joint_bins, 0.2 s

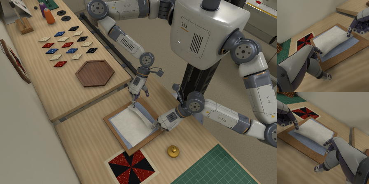R joints 95 30 -123 134 -151 69 -53, 407 -34 36, -2 25 -97, 100 3 -2, 59, tips 15 -4 124, 15 97 125, 6 44 74, -10 40 66, -22 39 60. L joints 30 54 -52 135 34 -70 63, 419 132 36, -6 -24 -97, -98 17 2, 59, tips 15 3 124, 15 -97 125, 6 -44 74, -10 -40 66, -21 -39 60. Torso joints 669. Base. Camera 776 359 859, -39 -44 -81, -75 67 0

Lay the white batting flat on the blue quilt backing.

128 128 128 128 128 128 128 157 128 128 128 128 128 128 128 128 128 128 128 128 128 128 128 128 128 128 129 128 128 128 156 128 128 128 128 128 128 128 128 128 128 128 128 128 128 128 128 128 128 128
